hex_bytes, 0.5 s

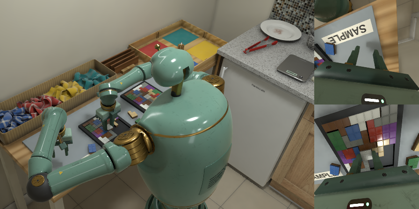R -128 1175 1140, 0 100 0, 68 0 74, 31. L -305 1133 925, 0 100 0, -96 0 -26, 41. Base. Camera 1215, 6 67 74, 100 -9 0

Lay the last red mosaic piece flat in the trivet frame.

8078077F4800800800957800800800800800800A0B800800800
